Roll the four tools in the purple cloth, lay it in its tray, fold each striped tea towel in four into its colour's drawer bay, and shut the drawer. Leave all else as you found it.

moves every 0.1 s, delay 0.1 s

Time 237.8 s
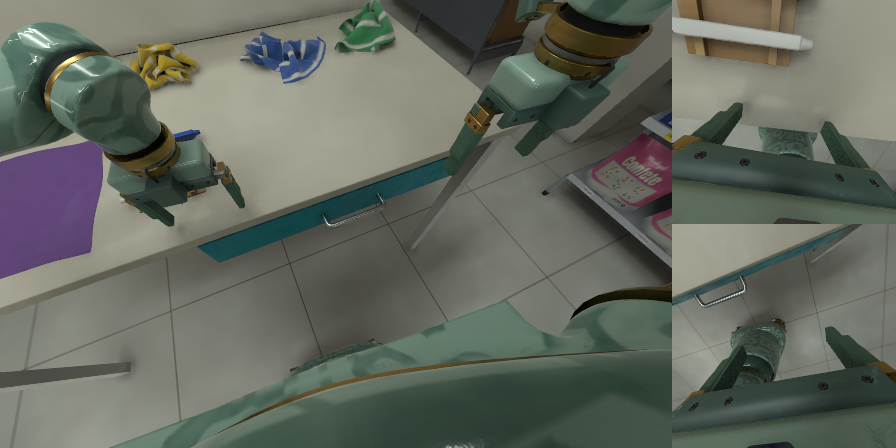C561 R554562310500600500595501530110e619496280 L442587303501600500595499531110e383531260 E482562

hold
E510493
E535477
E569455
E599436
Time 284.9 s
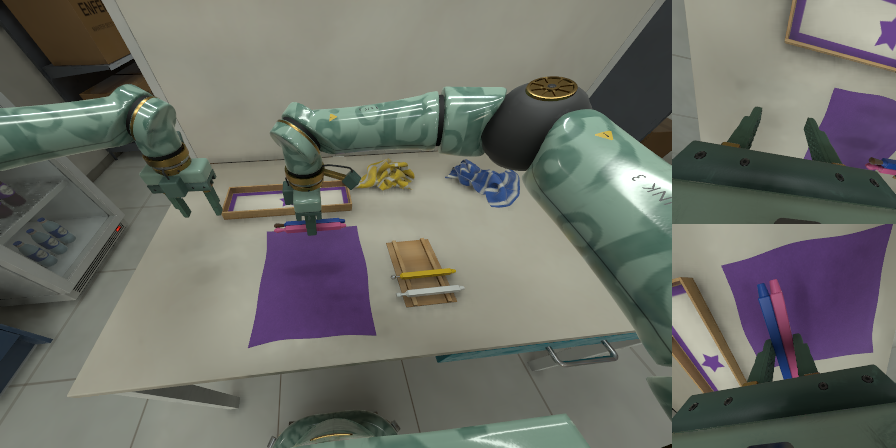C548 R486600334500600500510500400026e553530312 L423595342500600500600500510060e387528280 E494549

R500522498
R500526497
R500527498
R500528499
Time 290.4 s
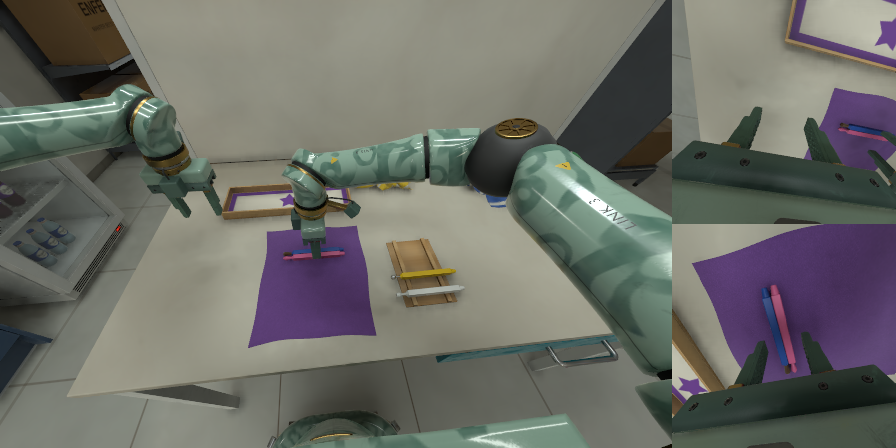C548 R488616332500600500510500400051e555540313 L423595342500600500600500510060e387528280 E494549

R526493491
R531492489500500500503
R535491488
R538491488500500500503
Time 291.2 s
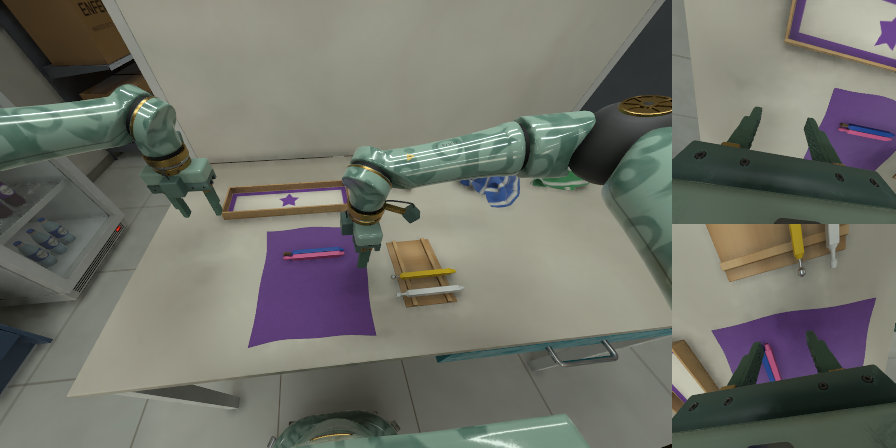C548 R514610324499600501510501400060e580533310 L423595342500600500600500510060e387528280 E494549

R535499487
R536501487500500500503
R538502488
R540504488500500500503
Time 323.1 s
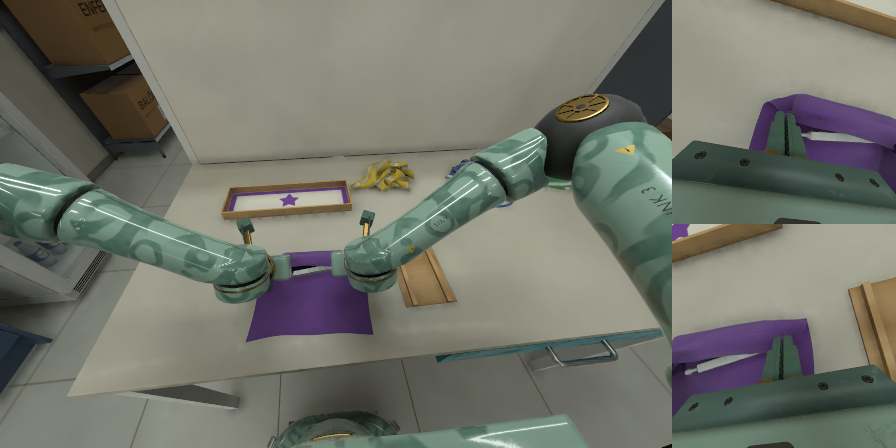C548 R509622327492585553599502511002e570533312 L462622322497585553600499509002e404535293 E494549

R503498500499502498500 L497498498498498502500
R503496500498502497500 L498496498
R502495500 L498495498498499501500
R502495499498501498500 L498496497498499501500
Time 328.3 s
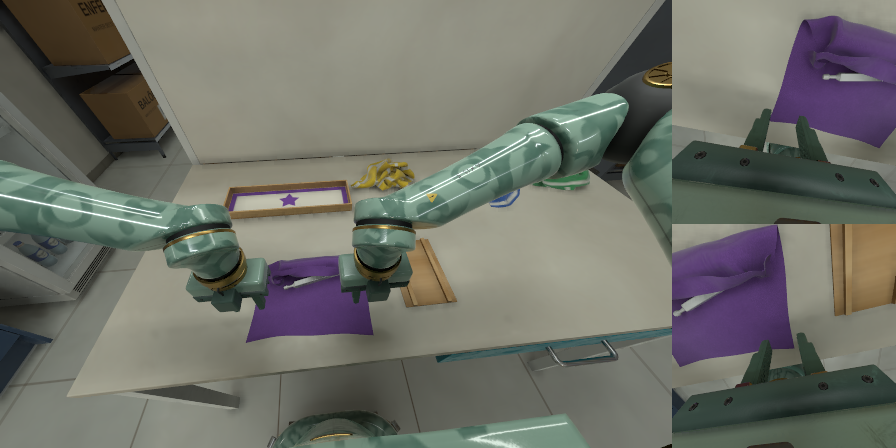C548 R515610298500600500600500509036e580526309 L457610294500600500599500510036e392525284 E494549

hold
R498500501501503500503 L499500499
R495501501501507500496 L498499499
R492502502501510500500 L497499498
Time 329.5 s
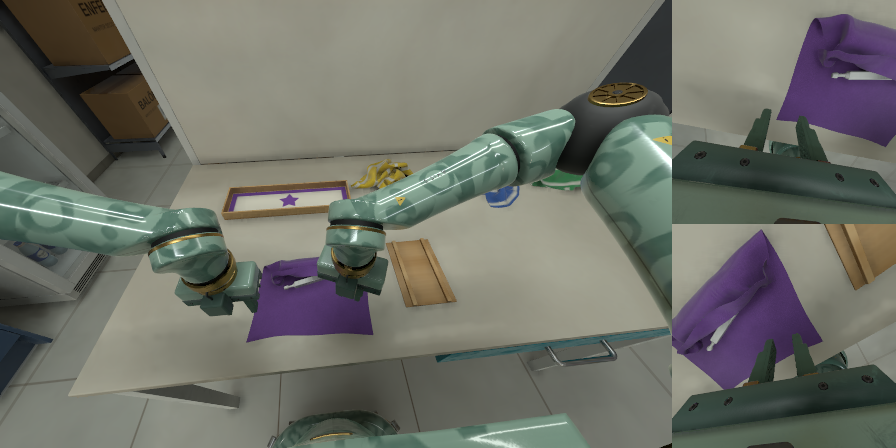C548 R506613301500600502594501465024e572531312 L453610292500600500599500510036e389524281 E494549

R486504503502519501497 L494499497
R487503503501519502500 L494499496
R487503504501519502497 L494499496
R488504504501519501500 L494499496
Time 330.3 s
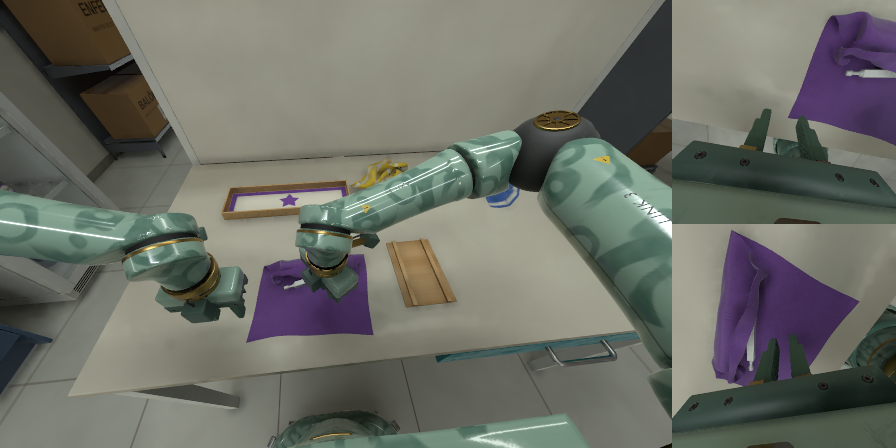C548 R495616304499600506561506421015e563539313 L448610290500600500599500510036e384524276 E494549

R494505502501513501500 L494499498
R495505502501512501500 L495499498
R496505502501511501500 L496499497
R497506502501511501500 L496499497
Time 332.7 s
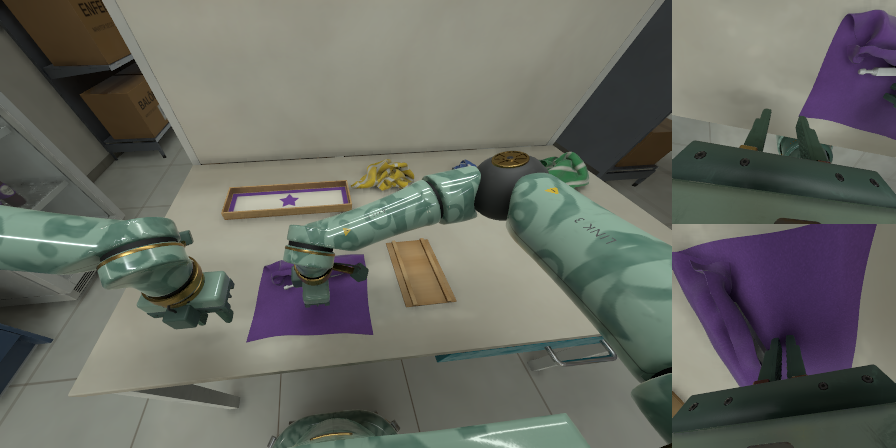C548 R489627308499599511510511401011e558551312 L443610288500600500599500510036e380524272 E494549

R500502502501500500504
R500502503
R501502503500500500505
R501501503
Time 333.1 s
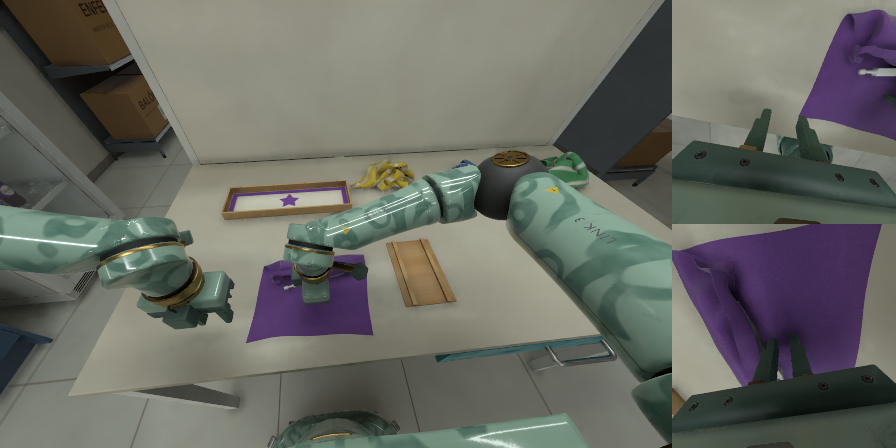C548 R489627309499599511510512401022e558551312 L443610288500600500599500510036e380524272 E494549

R500501503500500500505
R500501503
R500502503501500500505
R500501503
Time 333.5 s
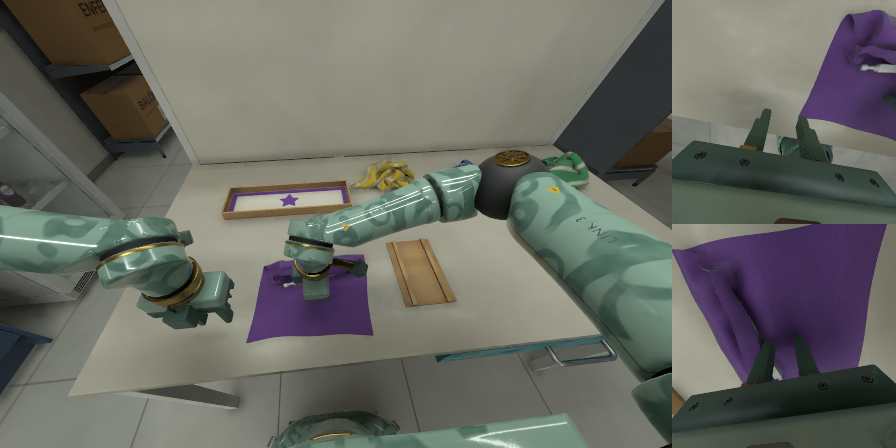C548 R489627310498599511510511401032e558550312 L443610288500600500599500510036e380524272 E494549

R500502503501500500504
R500501504
R500502503500500500505
R500501503
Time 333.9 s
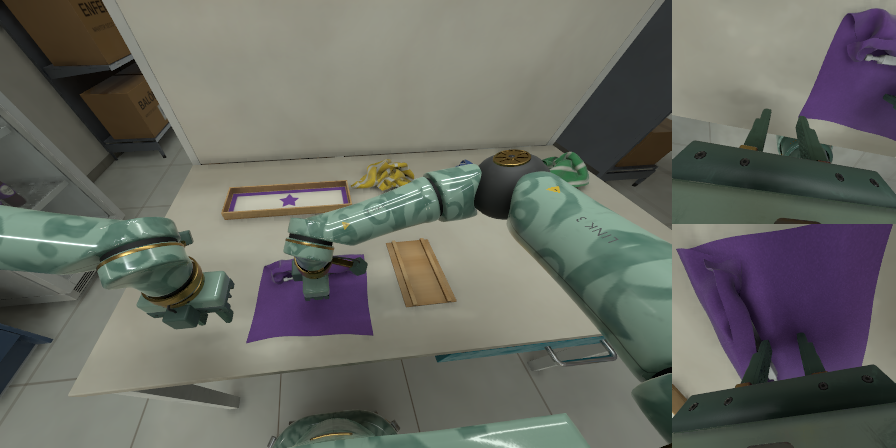C548 R489627311499599511510511401042e558550312 L443610288500600500599500510036e380524272 E494549

R500501503501500500504
R500501504
hold
hold
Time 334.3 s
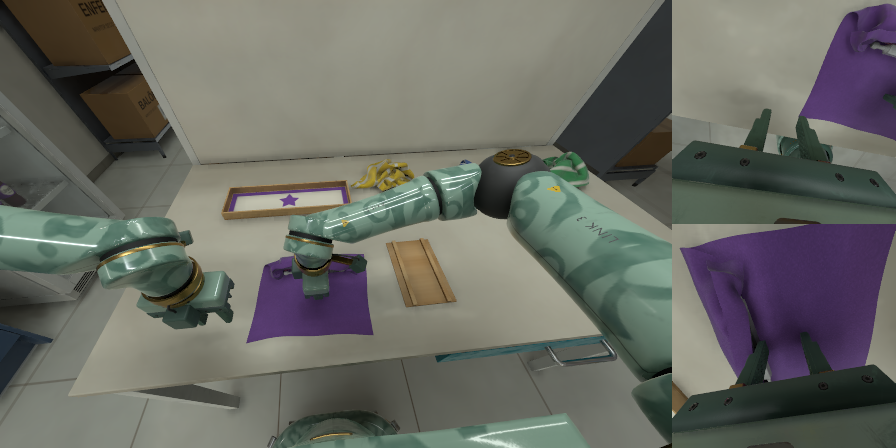C548 R489627312499599511510511401046e558550312 L443610288500600500599500510036e380524272 E494549

R500502501
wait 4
R500498500500500500497
R500496499500499500495
R500493499
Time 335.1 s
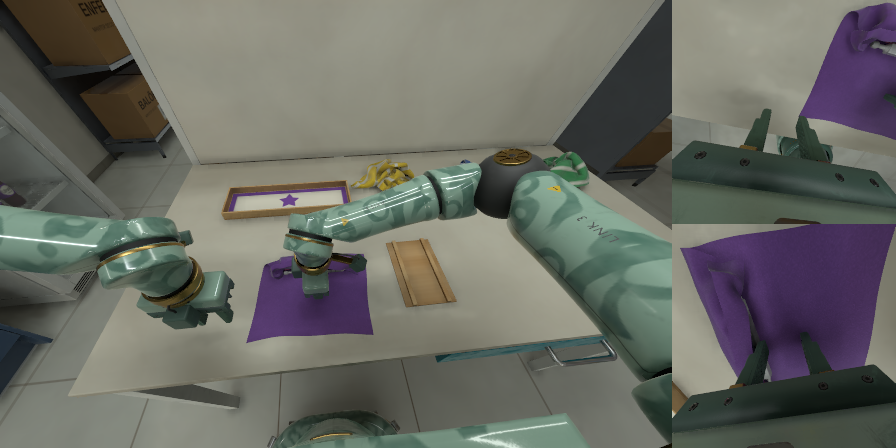C548 R488626312499599510510511401045e558550312 L443610288500600500599500510036e380524272 E494549

R500491498500499500505
R500490498499498499500
R500490498499498499500
R500490499499497500500
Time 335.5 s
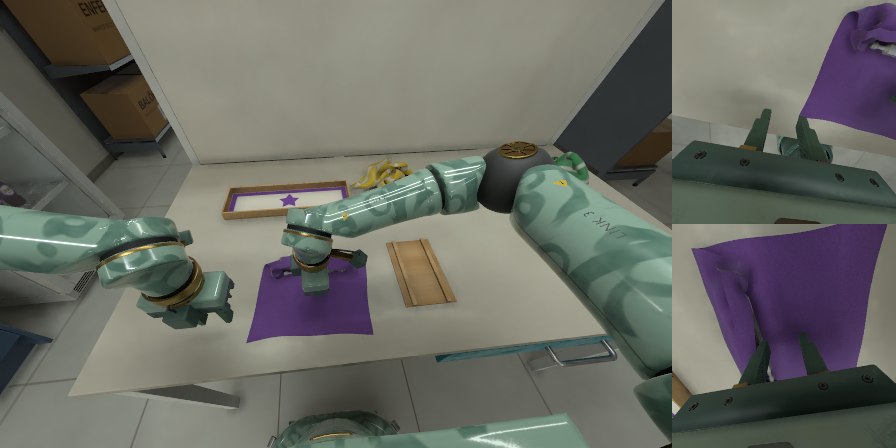C548 R488623312499599510512510401041e558548312 L443610288500600500599500510036e380524272 E494549

R500492500499496500500
R500493502499494499500
R499493504499492499505
R499492506499489499500
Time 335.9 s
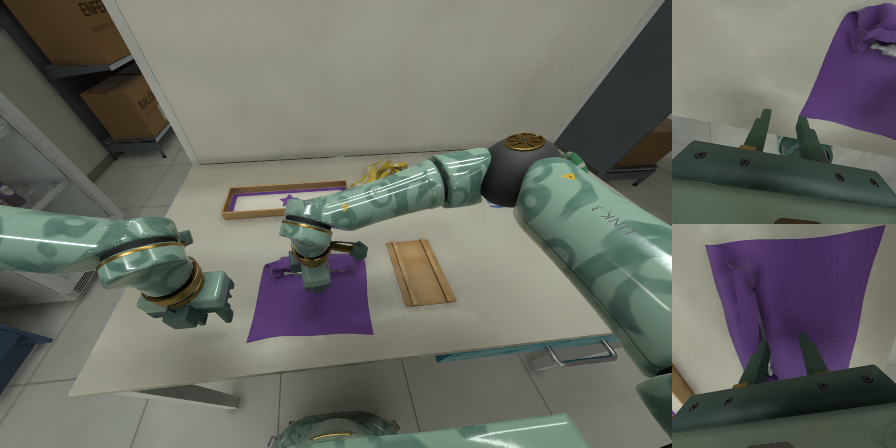C548 R488619312499600509519509402041e558545313 L443610288500600500599500510036e380524272 E494549

R499492506499486499504
R499493507499484499500
R499493508499483499505
R499494509499482498500
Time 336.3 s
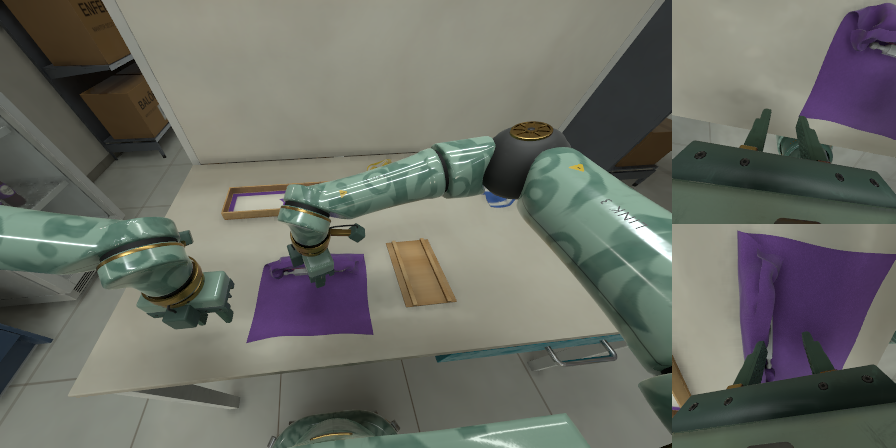C548 R488616316499600507543507410055e558541313 L443610288500600500599500510036e380524272 E494549

R499495509499481498504
R499495509499481499500
R499495508499482499503
R499496508499483499500
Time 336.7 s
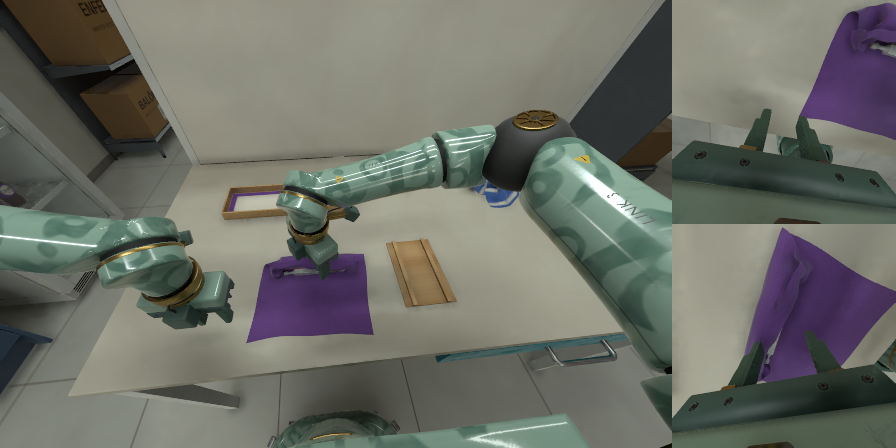C548 R488614319499600505563504423062e557538313 L443610288500600500599500510036e380524272 E494549

R499497507499483499503
R499498507500484500500
R499499506500485500503
R499500506499484499500
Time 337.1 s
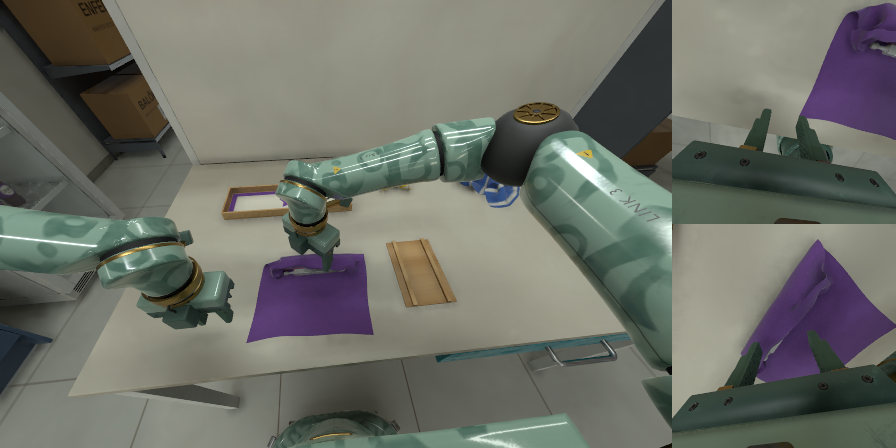C548 R487613322499600504580503441068e556536313 L443610288500600500599500510036e380524272 E494549

R499501507499483499503
R499501507499483500500
R499501507500483500503
R499502506500483499500
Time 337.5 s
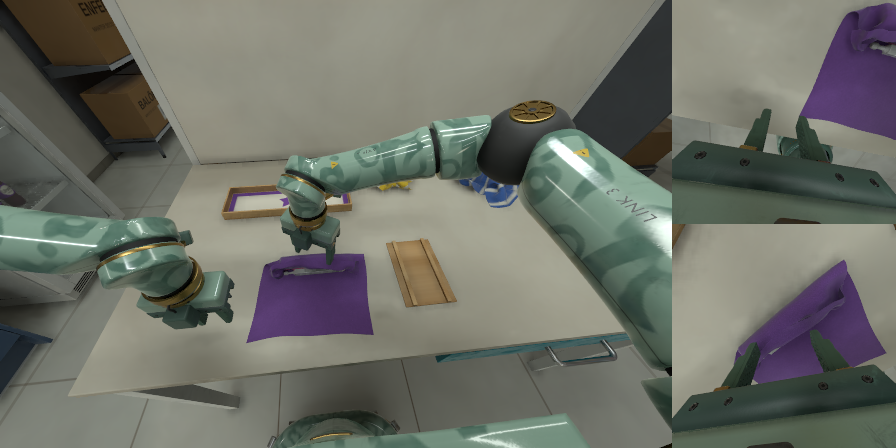C548 R487614325499600502593502462074e554535313 L443610288500600500599500510036e380524272 E494549

R499502506499483499500
R499502507499483500500
R499502506500484500505
R500502505500486500500
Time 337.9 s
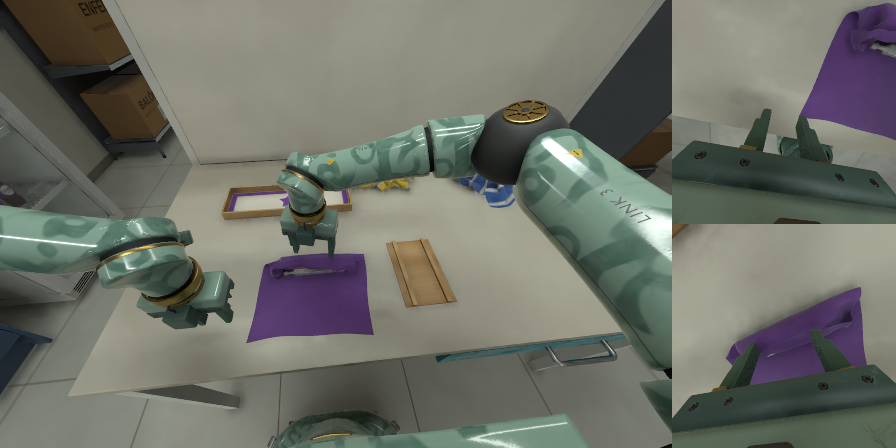C548 R486615329500600501599501490079e552535313 L443610288500600500599500510036e380524272 E494549

R499502504499487500500
R499502504499489500500
R500502504500491500500
R500501503500494500500
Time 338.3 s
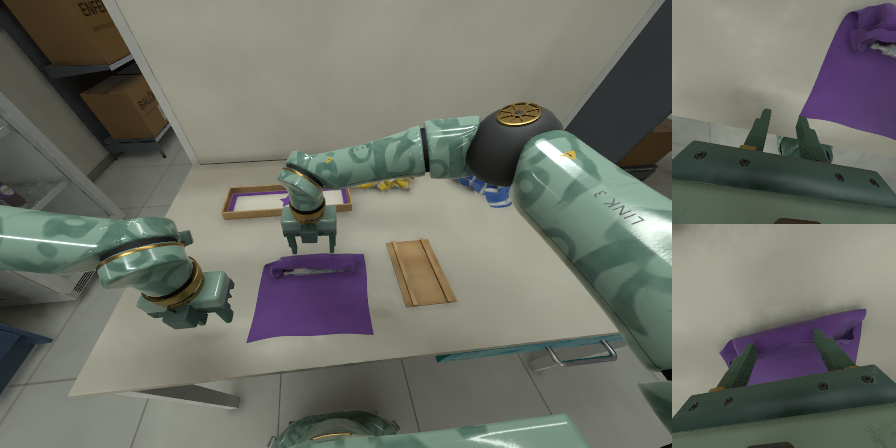C548 R486616331500600500600500505079e551536313 L443610288500600500599500510036e380524272 E494549

R500500501500497500504
hold
R500500499500499500497
hold
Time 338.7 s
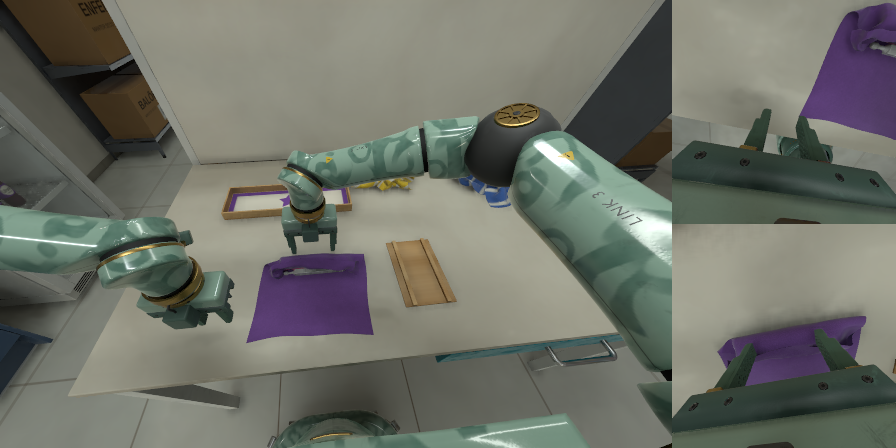C548 R486616331500600500600500510081e551536313 L443610288500600500599500510036e380524272 E494549

hold
R500499500
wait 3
R501500499
hold
R501502500
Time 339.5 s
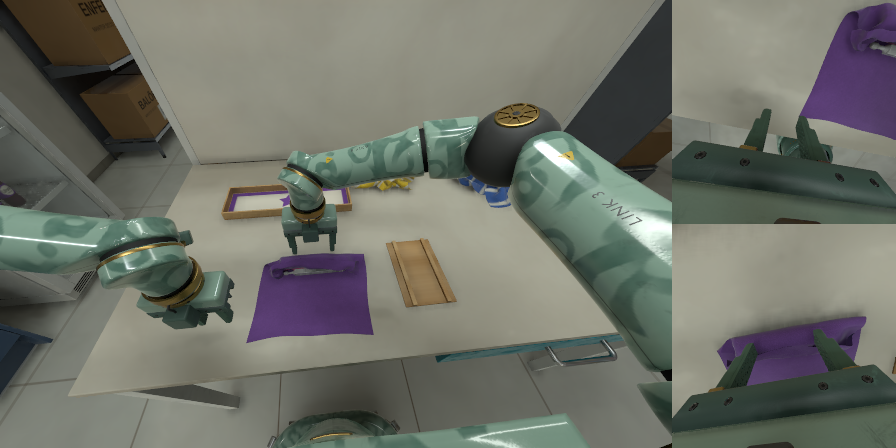C548 R486616331500600500599500510080e551536313 L443610288500600500599500510036e380524272 E494549

R500503500
R500503499
R500503499
R500504499
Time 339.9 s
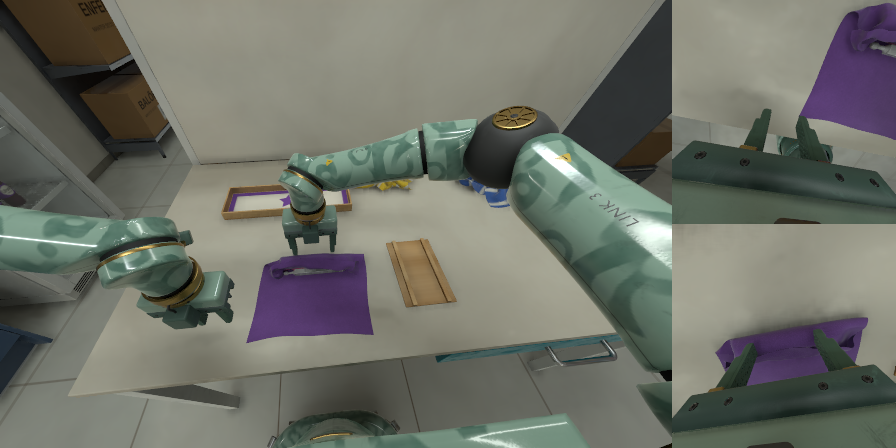C548 R486618331500600500599500510080e551537313 L443610288500600500599500510036e380524272 E494549

R500504499
R500504499
R500504499
R500504499
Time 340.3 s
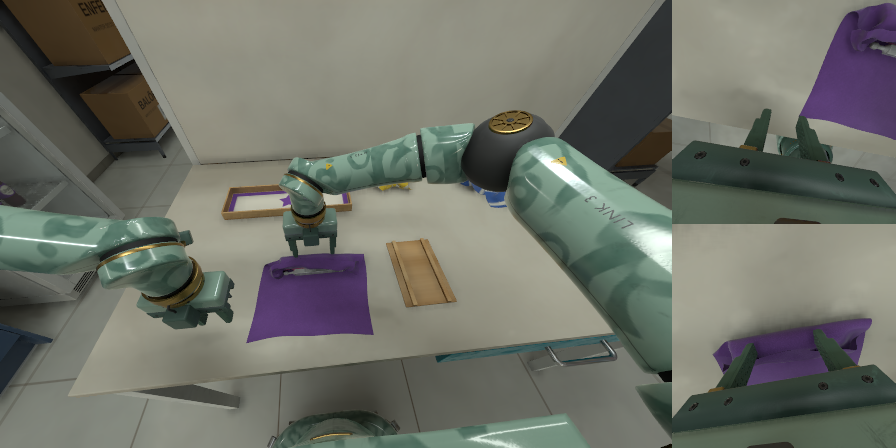C548 R486620331500600500599500510080e551538313 L443610288500600500599500510036e380524272 E494549

R500504499
R500504499
R500499500
hold
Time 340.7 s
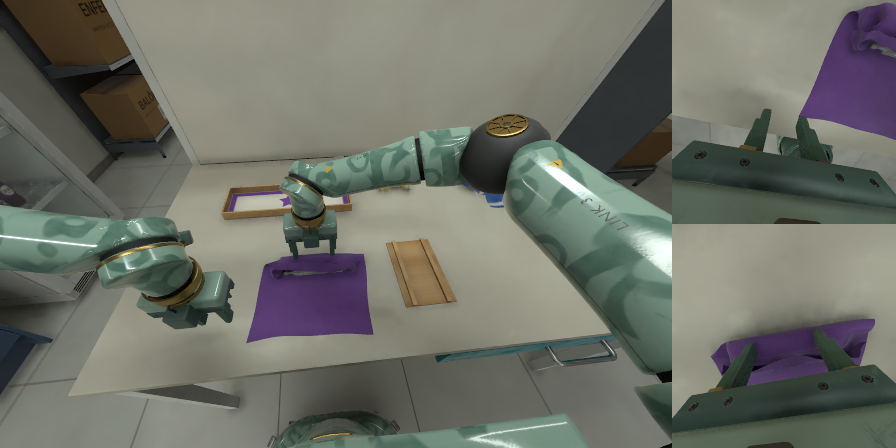C548 R486621331500600500599500510080e550539313 L443610288500600500599500510036e380524272 E494549

R500500499
R500500499
hold
hold
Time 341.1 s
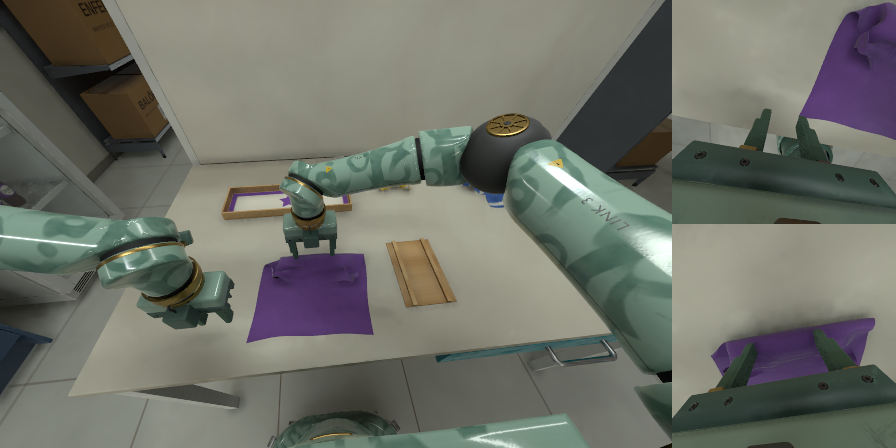C548 R486621331500600500599500510080e550539313 L443610288500600500599500510036e380524272 E494549

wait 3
R500499500500500500503
R501496499500501500497 L502500499
R501492499500501500493 L504501499500500500503
R501488498 L505501499
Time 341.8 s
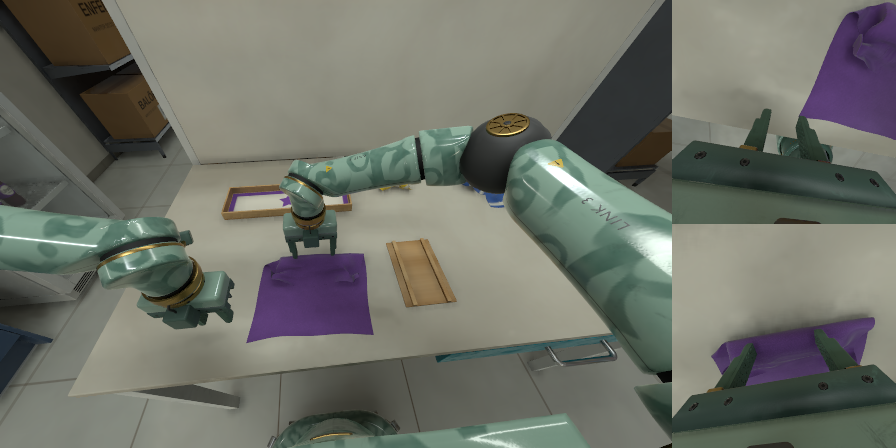C548 R486620331500600500600500510076e551538313 L444610288500600500599500510036e380524272 E494549

R501488497 L506502498500500500495
R502490496 L506502497
R503492496500500500492 L507503497
R505495493 L508503498
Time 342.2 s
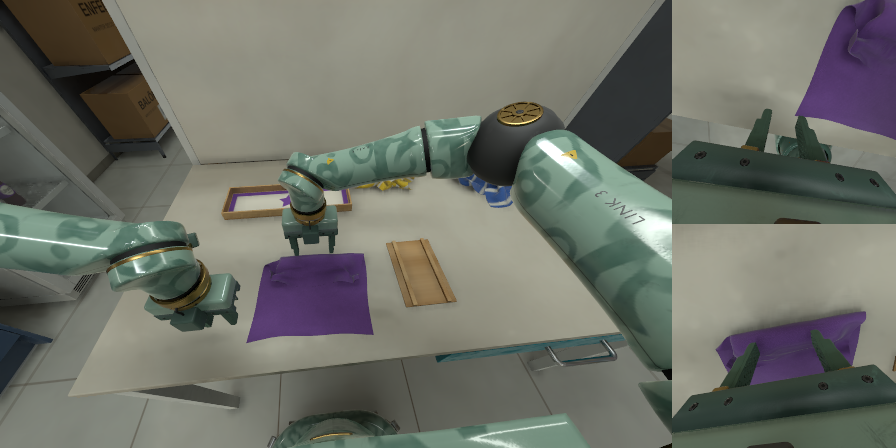C548 R487615330500600500600500509064e553535313 L446611287500600500599500510034e383525275 E494549

R508498488500500500492 L508504498
R514500480 L508504498
R519500474500500500492 L509504498500500500497
R522500468 L509504498
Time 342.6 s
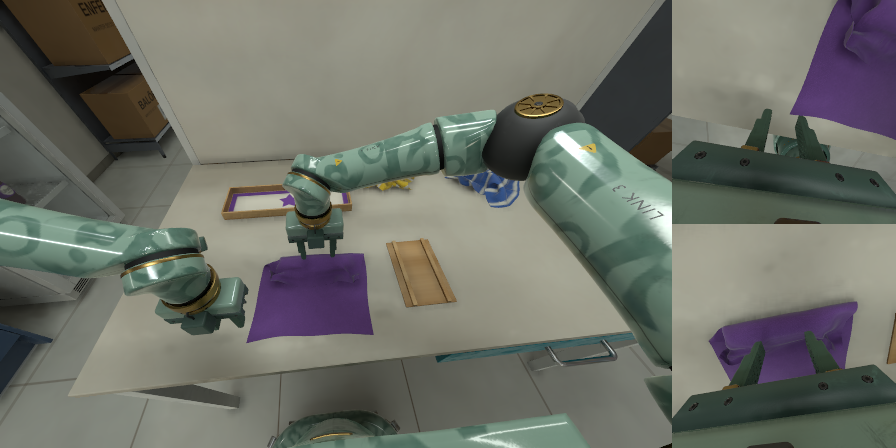C548 R491615323499600500600501509048e559533313 L450613286500600500599500510032e386526279 E494549

R524501465500500500492 L509505498
R524501462 L508506498
R524501462499500499494 L507506498
R523500464499500499500 L506505498
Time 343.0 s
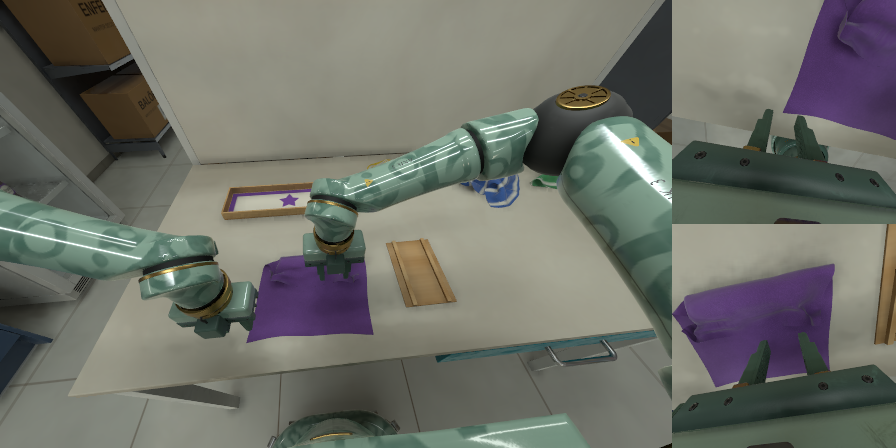C548 R500615311499600501600501509041e566532312 L453615286500600499599500510031e388528281 E494549

R521500467 L506505498500500499503
R517500472 L506506497
R513501478500500500497 L505506498500500500496
R509504483 L503507498
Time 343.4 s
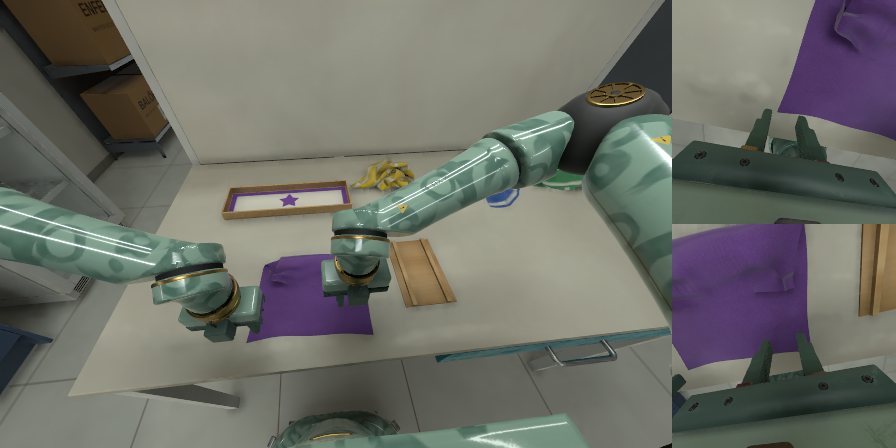C548 R508615297499600500600501509035e573531312 L456617285501600499599499510034e391530284 E494549

R506507487 L503508498
R505509490499500499500 L503508499
R505512491 L504509500
R505514491 L504510499
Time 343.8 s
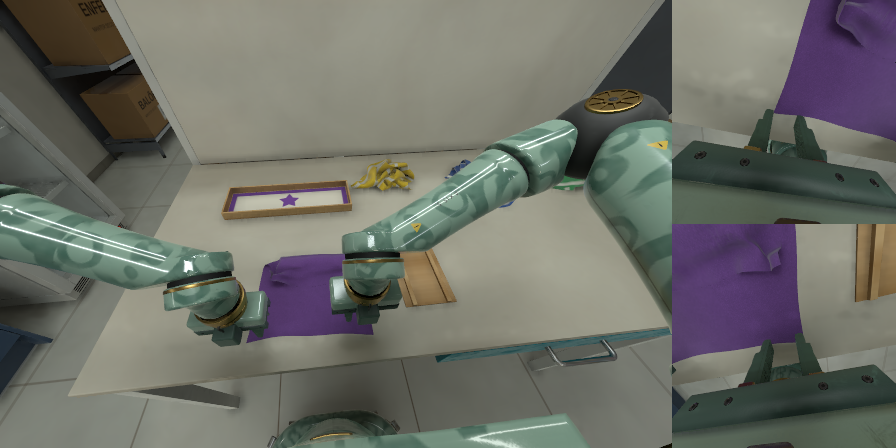C548 R512618291500600500600500509032e574534312 L457621284500600499599500510030e393533286 E494549

R505515491500500500503 L503510499
R504514493 L502509499
R503513494500500500496 L502508499
R501509496 L501505500
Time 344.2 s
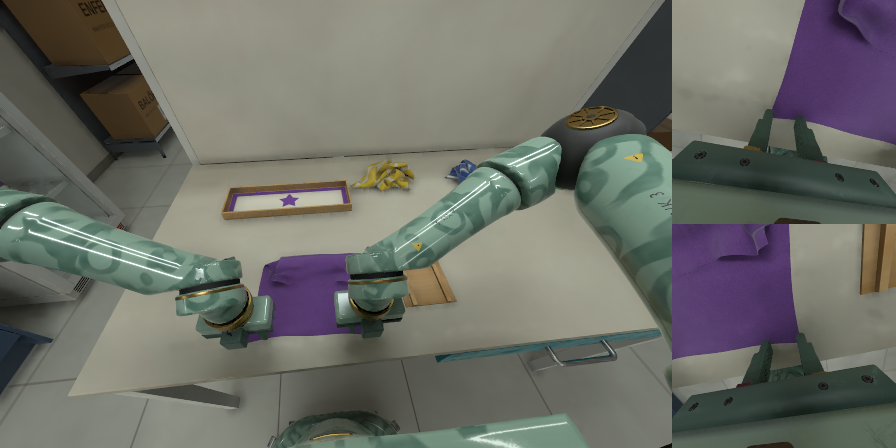C548 R514625287500600500600500509035e573538312 L458626284500600499599500510030e395537287 E494549

R501506497 L501503500
L500502499
hold
hold
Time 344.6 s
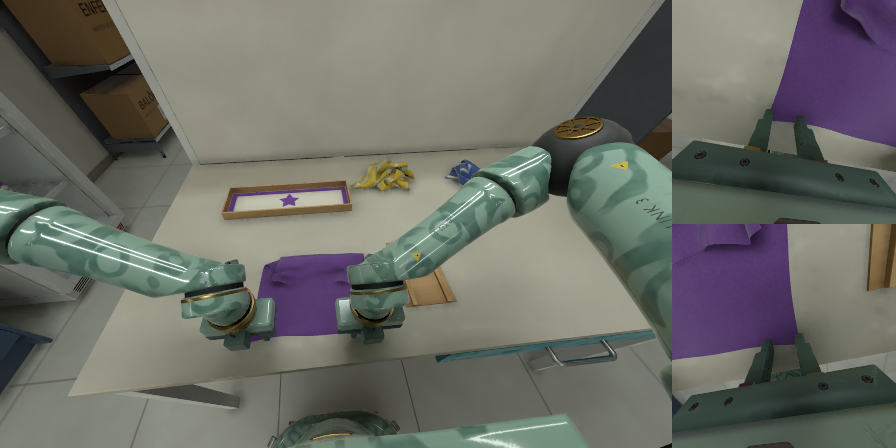C548 R514627287500600500600500509031e573539312 L459627284500600499599500510030e395537288 E494549

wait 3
R500500500 L500500500
R500501500 L500501500
R500502499 L500502500
R500502499 L500502499
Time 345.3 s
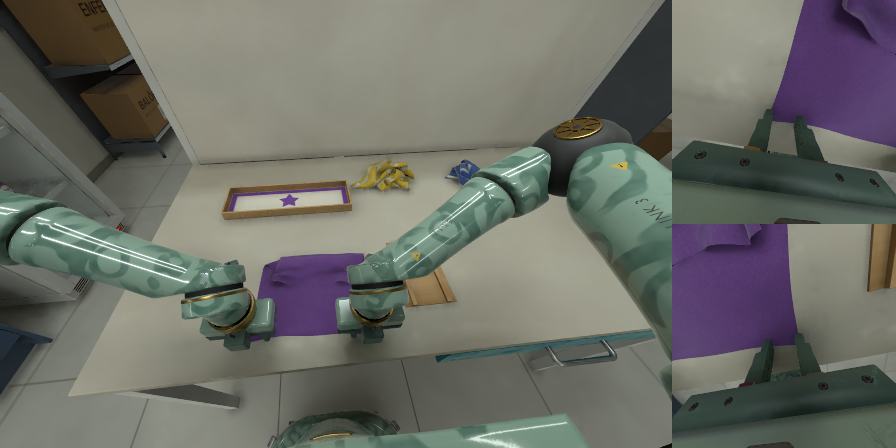C548 R514627287500600500600500509031e573539312 L459627284500600499599500510030e395538288 E494549

R500503499
hold
R500502499500500500495 L501502500500500500495
R499502499
R499502500500500500496 L502502500500500500495
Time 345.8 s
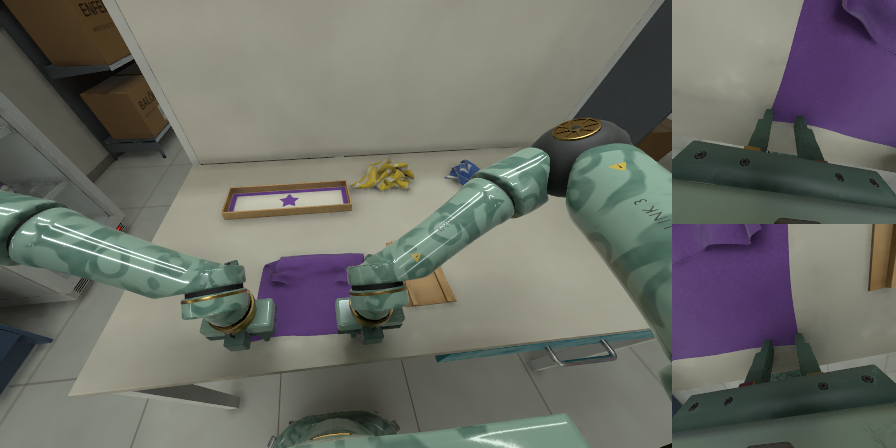C548 R514628287500600500600500509026e573540312 L459627284501600500599499510025e395538288 E494549

R498502500 L502502500
R498502500500500500496 L502502500500500500496
R498502499 L502502500
R498502500500500500495 L502502500500500500496
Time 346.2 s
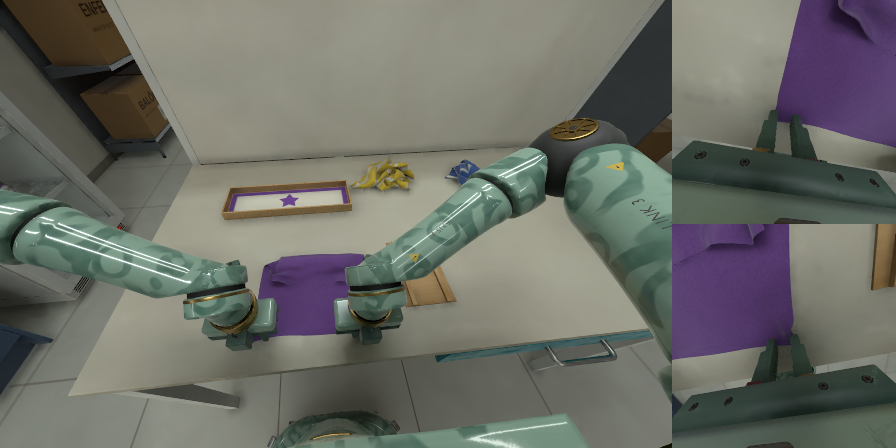C548 R513628287500600500600500509019e572540312 L459627284501600500599499510018e396538288 E494549

R498502500 L502502500
R498502500499500500496 L502502500500500500495
R498502500 L503502500
R498502500500500500497 L503502500500500500497
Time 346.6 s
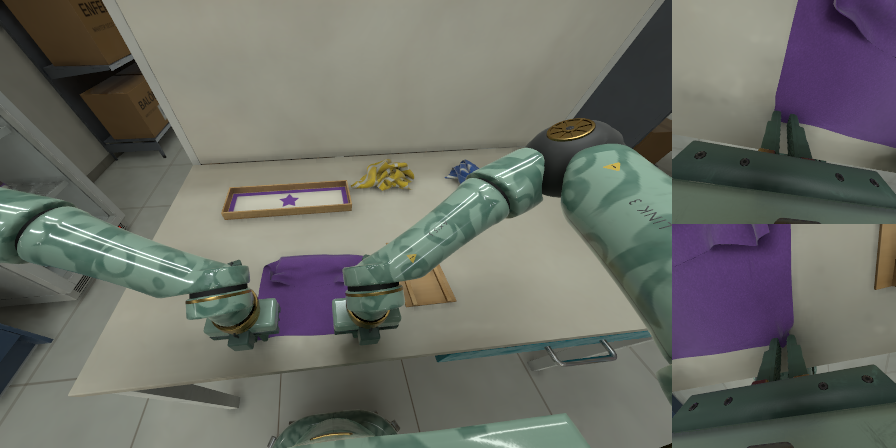C548 R512628287500600500600500509010e571540312 L460627285500600500599500510010e397538289 E494549

R498502499
R498502499500500500497 L502502500500500500497
R498502499
R498502500 L502502500
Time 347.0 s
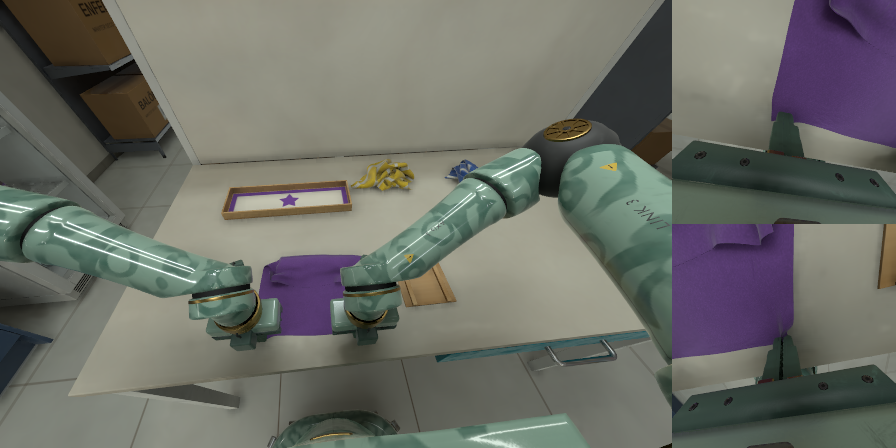C548 R511628286500600500600500509002e570540312 L461627285500600500599500510000e398538289 E494549

R498502500 L503502500
hold
hold
hold
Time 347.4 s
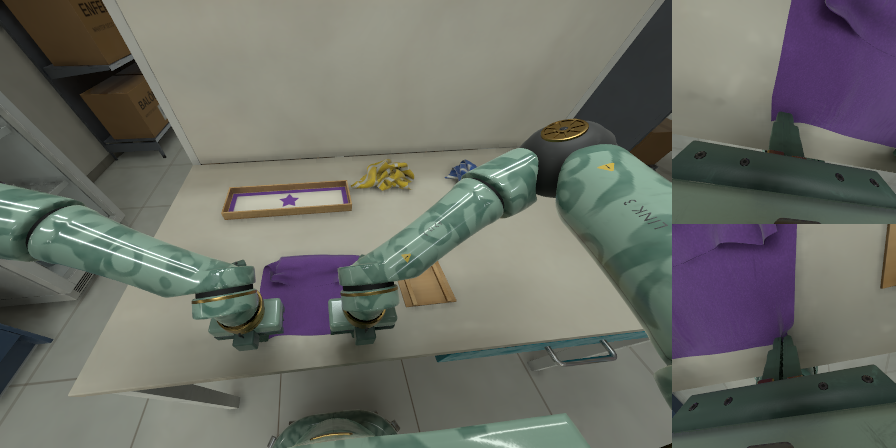C548 R511628286500600500600500509002e570540313 L462627285500600500599500510000e398538290 E494549

hold
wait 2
L500499500
L500497500499500500508
L501496501
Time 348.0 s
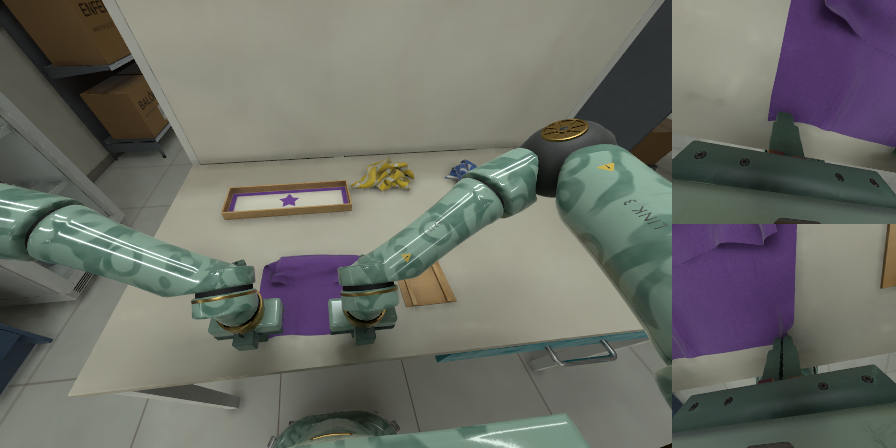C548 R511627286500600500600500509002e570540312 L462627284500600500599500510000e398538290 E494549

L501496502500501500512
L502497502
L503498502500500499515
L503499503
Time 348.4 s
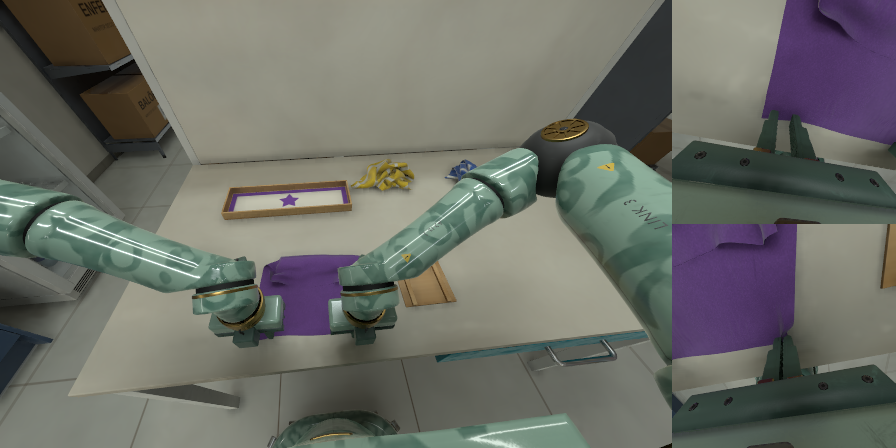C548 R511627286500600500600500509002e570540312 L463626285500600500600500509030e399537290 E494549

L503500503500500500508
L504500502
L503500501
hold
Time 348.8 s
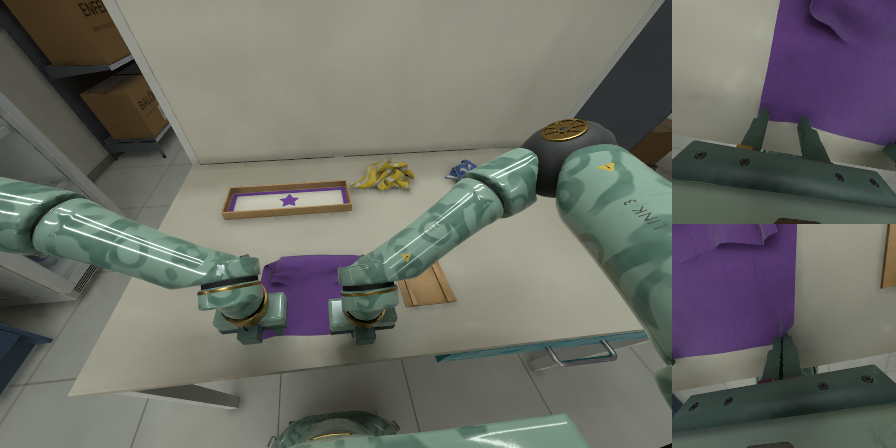C548 R511627286500600500600500509002e570540312 L464626286501600500600499510040e400537291 E494549

hold
L498500500
L496501500
L495502500
L494503499
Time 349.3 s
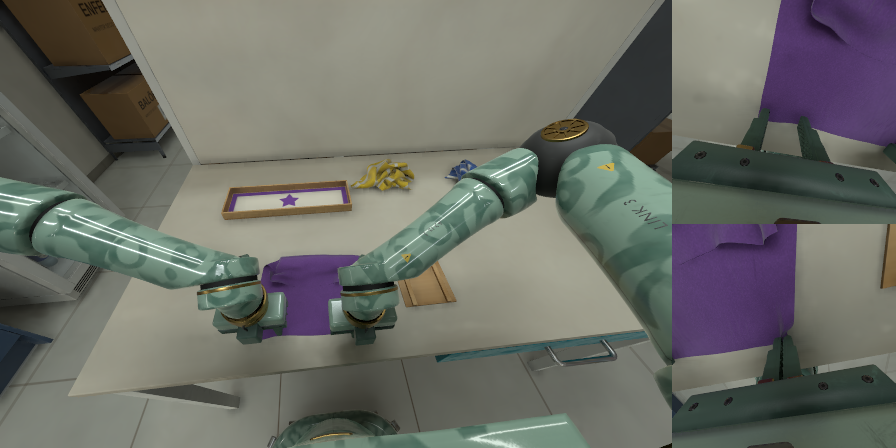C548 R511628286500600500600500509002e570540312 L463626286501600500600499510040e399537290 E494549

L495503499
L496502500500499500500
L498501500
hold
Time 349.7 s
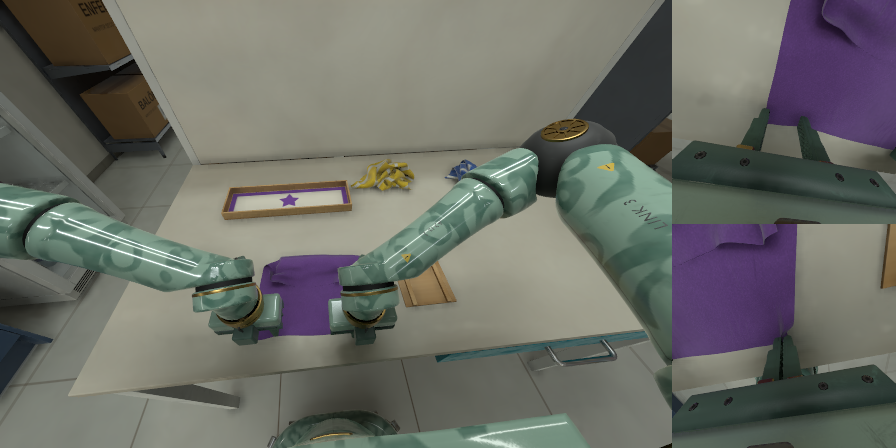C548 R511628286500600500600500509002e570540312 L461627286501600500599499511040e397538289 E494549

hold
hold
L500501500
L500502500
L500503500
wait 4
L500502500
L500502500500500500495
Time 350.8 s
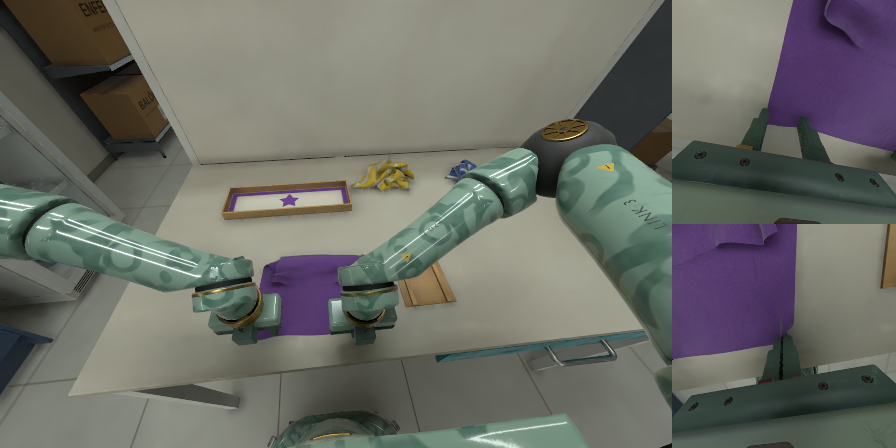C548 R511628286500600500600500509002e570540313 L461627287501600500599499511040e397538289 E494549

L501503500
L502503500500500500492
L502502500
L502502500500500500497
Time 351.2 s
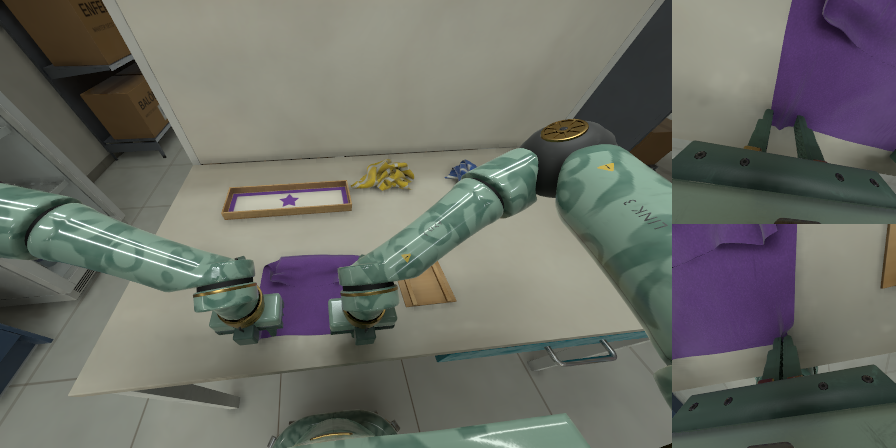C548 R511628286500600500600500509002e570540313 L462627287501600500599500511030e398538290 E494549

L502503500
L502503500500500500496
L502503500
L502502500500500500496
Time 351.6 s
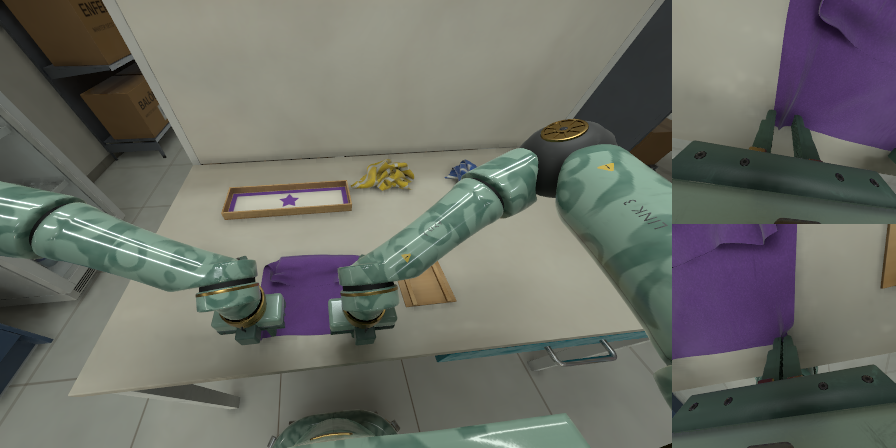C548 R511628286500600500600500509002e570540313 L462627287500600500599500510023e399538290 E494549

L502503500
L502503500500500500496
hold
L502503500500500500496
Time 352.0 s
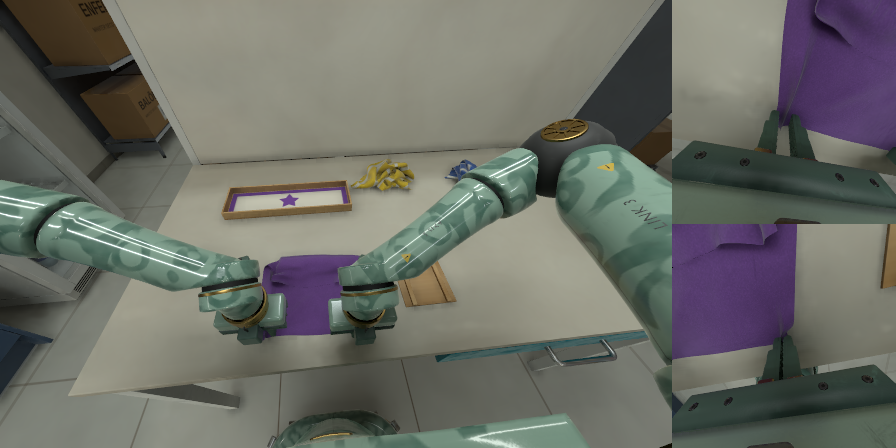C548 R511628286500600500600500509002e570540313 L463627287500600500599499510015e399538291 E494549

hold
L502503500500500500496
L502502500
L502503500500500500497
